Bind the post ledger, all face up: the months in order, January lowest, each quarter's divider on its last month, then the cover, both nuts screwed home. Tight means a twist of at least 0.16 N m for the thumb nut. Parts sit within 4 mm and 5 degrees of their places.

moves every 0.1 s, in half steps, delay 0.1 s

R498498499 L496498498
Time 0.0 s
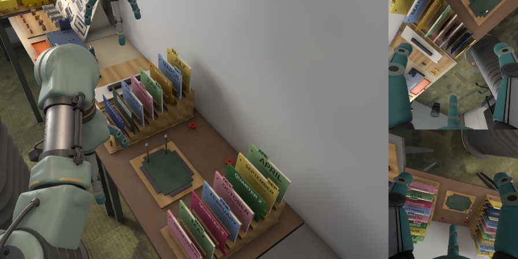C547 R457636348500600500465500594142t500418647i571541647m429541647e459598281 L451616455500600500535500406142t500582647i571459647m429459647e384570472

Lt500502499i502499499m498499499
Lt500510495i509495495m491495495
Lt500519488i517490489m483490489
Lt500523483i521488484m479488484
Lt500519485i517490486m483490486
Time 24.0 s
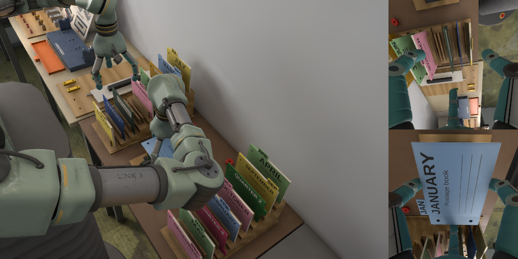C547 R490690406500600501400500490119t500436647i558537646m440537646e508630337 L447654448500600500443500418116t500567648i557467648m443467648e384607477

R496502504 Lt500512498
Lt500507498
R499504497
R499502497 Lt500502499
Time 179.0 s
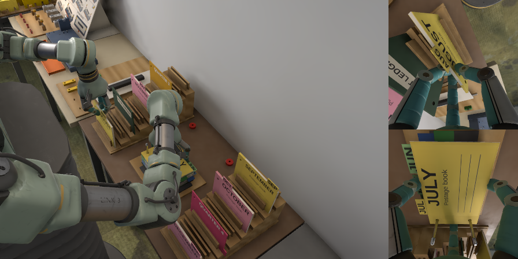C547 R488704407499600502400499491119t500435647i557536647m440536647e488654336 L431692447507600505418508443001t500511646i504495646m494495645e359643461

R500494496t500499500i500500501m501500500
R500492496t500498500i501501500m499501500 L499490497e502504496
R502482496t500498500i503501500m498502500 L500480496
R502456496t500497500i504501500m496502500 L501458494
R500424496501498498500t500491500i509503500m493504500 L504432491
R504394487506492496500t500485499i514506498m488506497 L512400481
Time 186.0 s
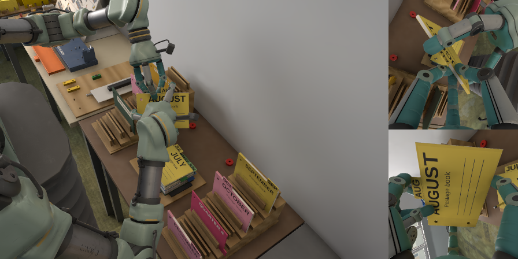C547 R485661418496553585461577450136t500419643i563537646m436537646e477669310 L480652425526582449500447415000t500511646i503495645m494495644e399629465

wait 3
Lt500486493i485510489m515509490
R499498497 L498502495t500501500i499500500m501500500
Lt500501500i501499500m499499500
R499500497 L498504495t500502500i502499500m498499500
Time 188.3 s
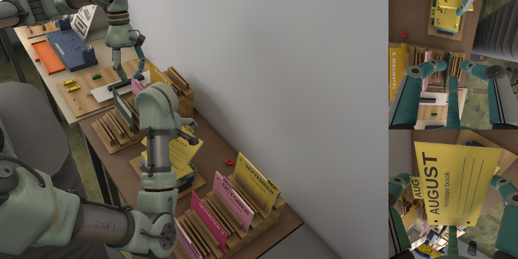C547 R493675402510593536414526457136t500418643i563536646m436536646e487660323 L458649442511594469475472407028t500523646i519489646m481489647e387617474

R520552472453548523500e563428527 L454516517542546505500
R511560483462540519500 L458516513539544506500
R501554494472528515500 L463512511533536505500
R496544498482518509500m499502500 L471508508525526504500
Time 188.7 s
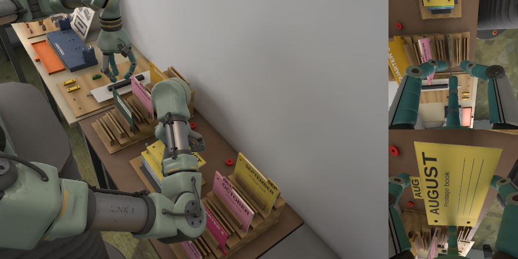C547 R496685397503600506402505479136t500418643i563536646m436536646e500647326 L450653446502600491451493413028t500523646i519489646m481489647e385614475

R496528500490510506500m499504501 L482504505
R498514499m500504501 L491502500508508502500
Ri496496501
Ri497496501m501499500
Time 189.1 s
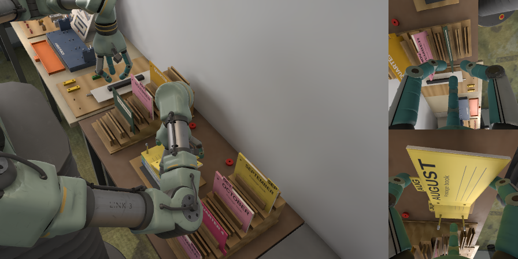C547 R496690397500600500401500485137t500418643i562537646m435540647e499647329 L447654448500600499443500418028t500523646i519489646m481489647e384613475

Rt500503501i498496501 L500496496
hold
hold
R497498496501498498500
R496502496500494500500
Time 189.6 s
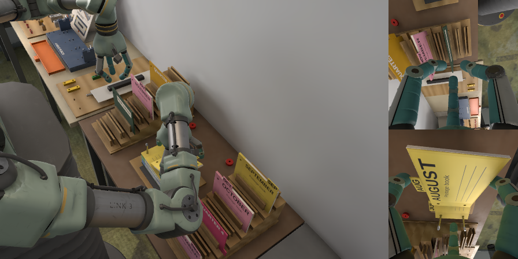C547 R496690397500600500401500485137t500418643i562536646m436538647e499647329 L447654448500600500443500418028t500523646i519489646m481489647e385613475

R493506492500486500500
R489512490502478501500
R486514488502474501500
R483518485502470501500
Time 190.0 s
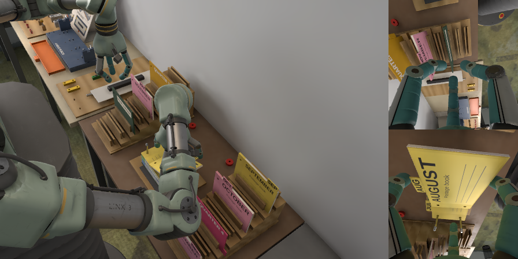C547 R495691397500600500402500478137t500418643i562536646m436538647e498648328 L447654448500600500443500418028t500523646i519489646m481489647e385613475

R483518485501470503500e478526491
R483520485501468503500e478526491
R482520487501468503500
R482518487503468504500
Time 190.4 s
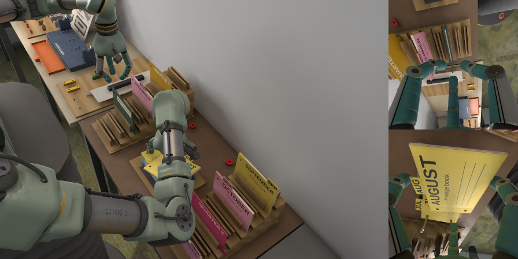C547 R492694395498600501407499463137t500418643i562536646m436538647e495652326 L447654448500600500443500418028t500523646i519489646m481489647e385613475

R482518487503470504500
R484516488502472501500
R486514488502476501500
R489510490500482500500
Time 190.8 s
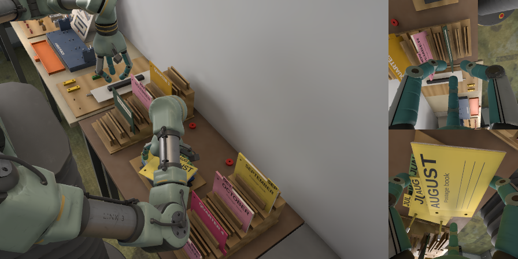C547 R490697393497600501414498448137t500418643i562536646m436538647e493655324 L447654448500600500443500418028t500523646i519489646m481489647e385613475

hold
R498500495500494500500
hold
R499498497
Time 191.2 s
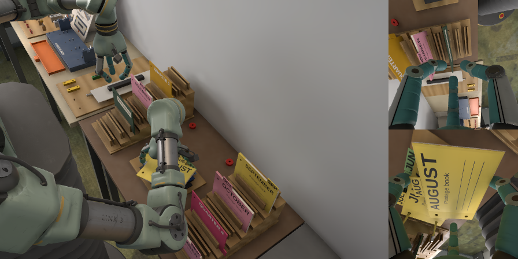C547 R489699393496600501418498443137t500418643i562536646m436538647e492656323 L447654448500600500443500418028t500523646i519489646m481489647e385613475

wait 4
R499498497
hold
hold
Rm497501500
hold
Rm497501500
Rm497501500
Rm497501500
Rm496502499
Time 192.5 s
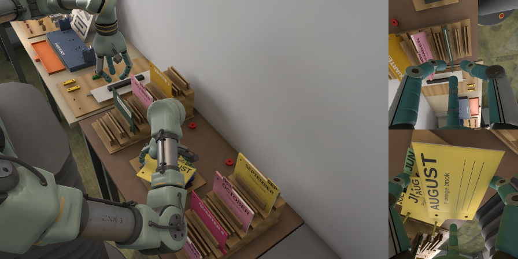C547 R489699393496600501418498443141t500418643i562536646m430540647e492656323 L447654448500600500443500418028t500523646i519489646m481489647e385613475

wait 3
R499498497499500497500
R499500497497500492500
R496502498494500486500
R496504498491500482500
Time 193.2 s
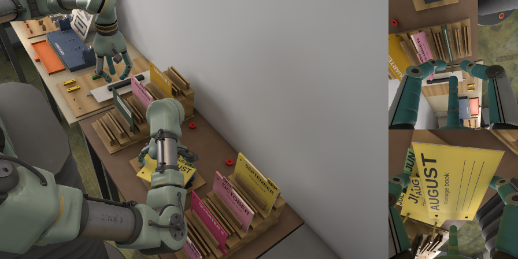C547 R489699393497600501418498443142t500418643i562536646m428542646e492656323 L447654448500600500443500418028t500523646i519489646m481489647e385613475

R496504500488502479500
R496506500489502477500
R497504501490500479500e505484527
R498504499493500483500
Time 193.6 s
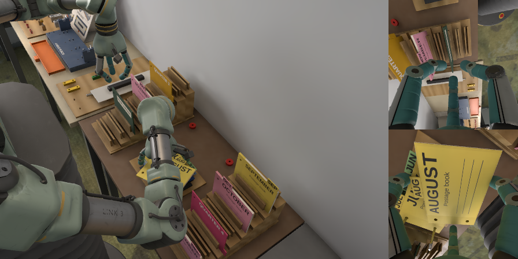C547 R489700393509599495418504443142t500418643i562536646m428542646e491655327 L447654448500600500443500418028t500523646i519489646m481489647e385613475

R499500497495500488500
hold
hold
hold
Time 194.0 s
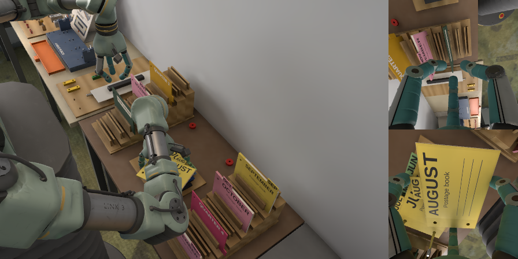C547 R489701393515599492418508443142t500418643i562536646m428542646e492654329 L447654448500600500443500418028t500523646i519489646m481489647e385613475

hold
Rm501499500
hold
Rm502499500
Rm502499500
Rm503499500
Rm503498500
Rm504498500
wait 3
R499492497
R500488496e512488504
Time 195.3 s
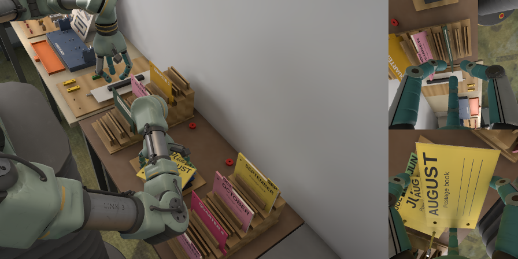C547 R489701393515599492418508443137t500418643i562536646m435538646e492654329 L447654448500600500443500418028t500523646i519489646m481489647e385613475

R500480496e521478506
R503472495500502500500e530470506
R505468498501508503500e534464508
R509466500503516504500e532464507
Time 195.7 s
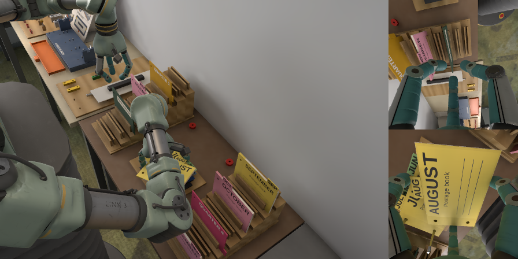C547 R489699393515598492418508443137t500418643i562536646m435538646e495651329 L447654448500600500443500418028t500523646i519489646m481489647e385613475

R515468505505526507500e528468507
R518472509507534508500
R521474511509540509500
R523476512509542509500
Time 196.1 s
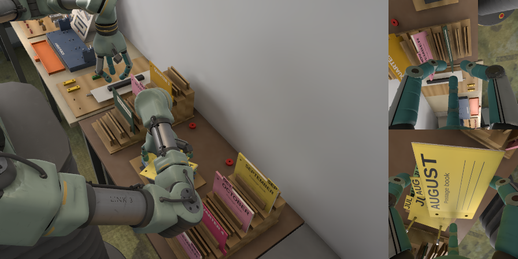C547 R490695393512599492412507452137t500418643i562536646m435538646e499646330 L447654448500600500443500418028t500523646i519489646m481489647e385613475

R523476512509542509500
R521478511509540509500
R518482509507534508500
R513484506506526505500
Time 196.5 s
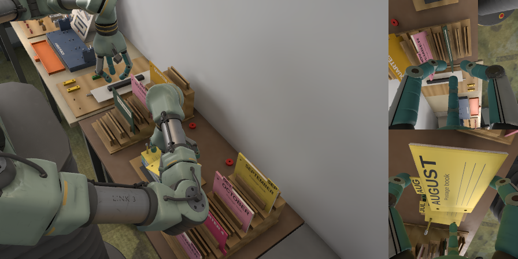C547 R494692396506600495404504473137t500418643i562536646m435538646e502644330 L447654448500600500443500418028t500523646i519489646m481489647e385613475

hold
R503492499502508501500
hold
hold
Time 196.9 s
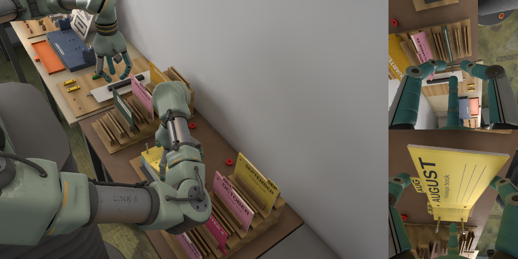C547 R495690397503600497401502483137t500418643i562536646m435538646e503642330 L447654448500600500443500418028t500523646i519489646m481489647e385613475

R499498497
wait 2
R496500496500496500500
R494504495500490500500
R489510490501480503500
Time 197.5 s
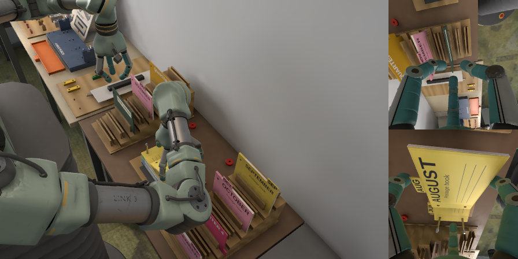C547 R496690397503600497401502484137t500418643i562536646m435538646e503642330 L447654448500600500443500418028t500523646i519489646m481489647e385613475

R486516488503472504500
R480520486503466504500e478532485
R478522485504462504500
R478524482504460506500
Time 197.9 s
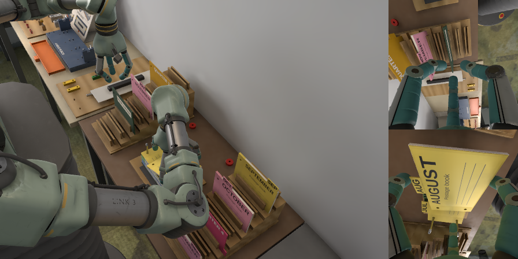C547 R494693396502600498404501472137t500418643i562536646m435538646e501645328 L447654448500600500443500418028t500523646i519489646m481489647e385613475

R479526483502460505500
R481524484501464503500
R482522487500468500500
R485518490496476494500
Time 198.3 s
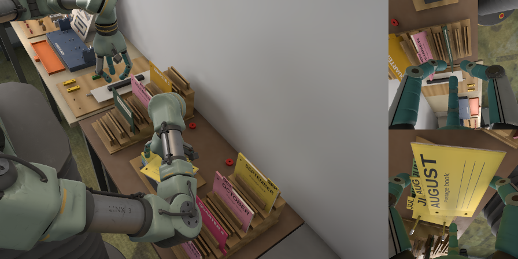C547 R490697394499600499412499453137t500418643i562536646m435538646e498650325 L447654448500600500443500418028t500523646i519489646m481489647e385613475

R487514494493484487500
R491512496491492482500
R496508498490496479500
R496504498491500482500
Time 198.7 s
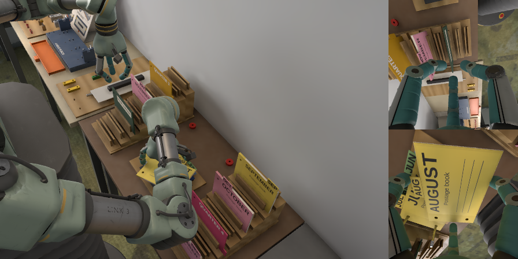C547 R489700393504600497417501444137t500418643i562536646m435538646e496651326 L447654448500600500443500418028t500523646i519489646m481489647e385613475

R498502499494500486500
hold
hold
hold
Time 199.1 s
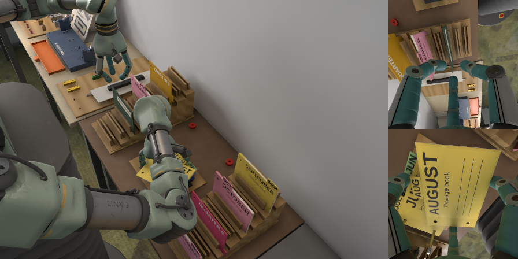C547 R489701393512599493418506443137t500418643i562536646m435538646e496650328 L447654448500600500443500418028t500523646i519489646m481489647e385613475

hold
Rm505497501
hold
Rm506496501
Rm506496501
Rm507495501
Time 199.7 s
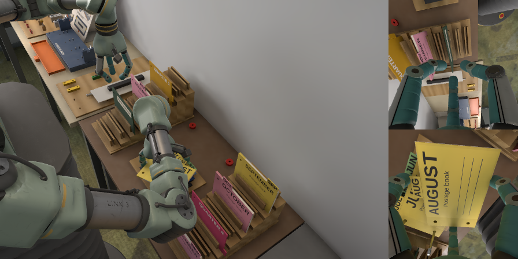C547 R489701393513599493418506443136t500418643i563536646m437537646e496650329 L447654448500600500443500418028t500523646i519489646m481489647e385613475

Ri496497501m508495501
hold
hold
hold
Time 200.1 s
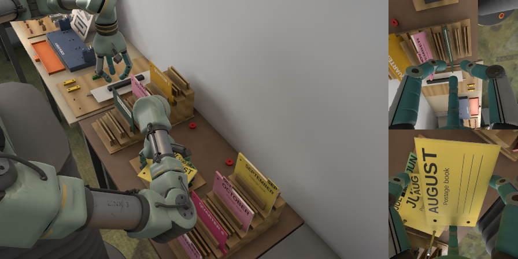C547 R489701393513599493418506443133t500418643i563536646m441534647e496650329 L447654448500600500443500418028t500523646i519489646m481489647e385613475

R499492497
R499488497
R499482497
R500476496e506490505
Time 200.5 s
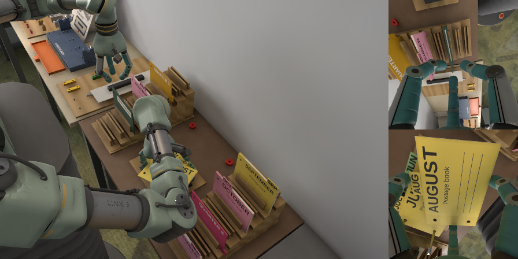C547 R489700393513599493418506443132t500418643i563536646m441534647e496650329 L447654448500600500443500418028t500523646i519489646m481489647e385613475

R502472496500504500500
R504470500500508500500
R509470504503516504500
R513474506504524504500
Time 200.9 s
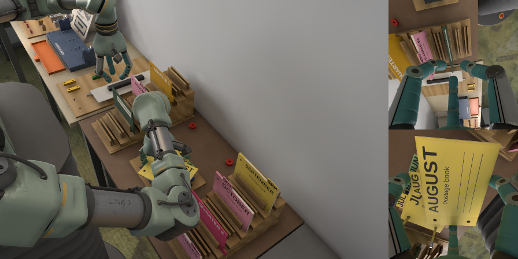C547 R489697393512599492417506445132t500418643i563536646m441534647e498648329 L447654448500600500443500418028t500523646i519489646m481489647e385613475

R515476510505530507500
R517478511506536505500
R516478512505538507500
R517478511506538505500
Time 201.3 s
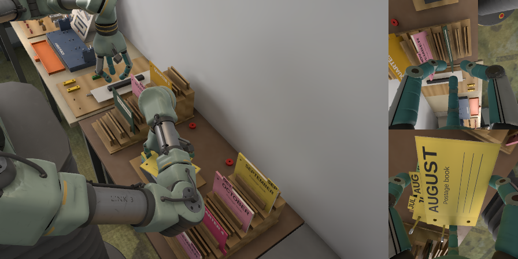C547 R491694394509599493410505457132t500418643i563536646m442534647e500645330 L447654448500600500443500418028t500523646i519489646m481489647e385613475

R517480511506536505500
R517480511506534505500e504494504
R513484509506528505500
R508486506504522504500
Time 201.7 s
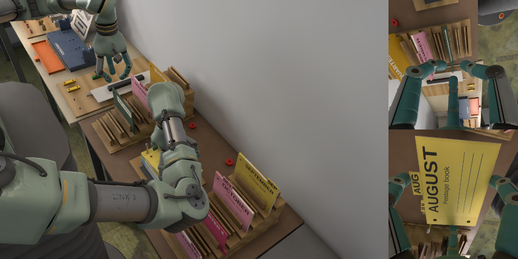C547 R494691397505600495403503475132t500418643i563536646m442534647e502643331 L447654448500600500443500418028t500523646i519489646m481489647e385613475

hold
hold
R501496498m496502499
hold
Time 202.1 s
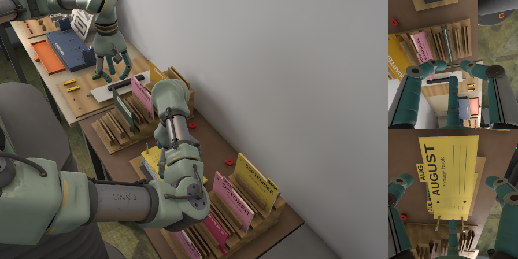C547 R495690398503600496401502484126t500420644i560533647m445532647e502643331 L447654448500600500443500418028t500523646i519489646m481489647e385613475

hold
hold
R502500496502498501500t500505502i505504499m495503500
R505504494504496504500t500496502i512508499m488507500
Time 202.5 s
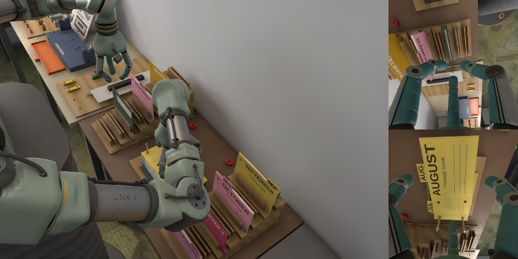C547 R495690398502600496401502484128t500421644i559533647m440534646e502643331 L447654448500600500443500418028t500523646i519489646m481489647e385613475

R509512491507494508500t500494501i514509497m486509498
R514516489509490509500t500492499m490506498
R516520490511488510500
R517520488513488511500t500498499
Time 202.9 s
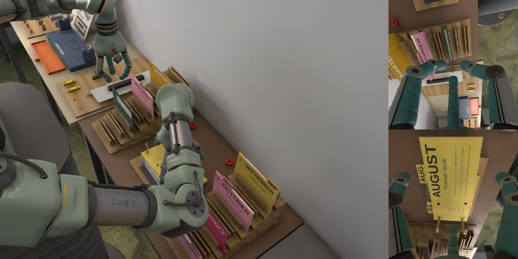C547 R496692397499600500402499481142t500416645i573542645m426543645e501645329 L447654448500600500443500418028t500523646i519489646m481489647e385613475

R517522488513488511500i501501500
R515522487511488510500
R513522491509490509500
R508524493
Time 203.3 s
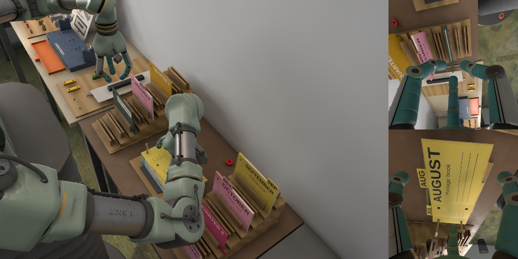C547 R499695396493600505403495474142t500414644i574543644m426543645e500649324 L447654448500600500443500418028t500523646i519489646m481489647e385613475

R504526496
R500526496
R499524497
R499516497
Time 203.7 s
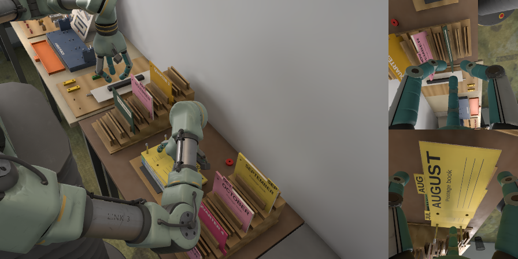C547 R499700396491599507404493473142t500414644i574543644m426543645e498651322 L447654448500600500443500418028t500523646i519489646m481489647e385613475

R499510497
hold
hold
hold
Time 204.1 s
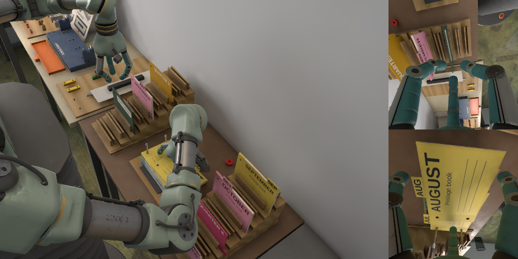C547 R499702396491599507404493473142t500414644i574543644m426543645e497652322 L447654448500600500443500418028t500523646i519489646m481489647e385613475

hold
Rt500502500i495497501m503498502
hold
Ri495497502
Rt500503501i494497501
Rt500503501i495497501
Rt500503501
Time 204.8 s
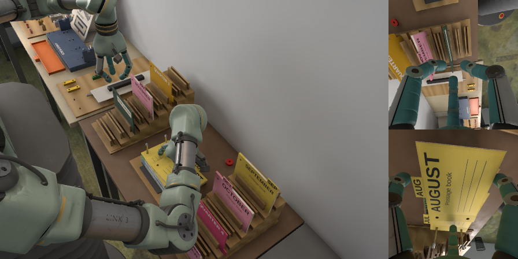C547 R499702396491599507404493473142t500417645i567539646m429541646e497652322 L447654448500600500443500418028t500523646i519489646m481489647e385613475

Rt500503500i495497500
Rt500502500
Rt500501499
Rt500502500
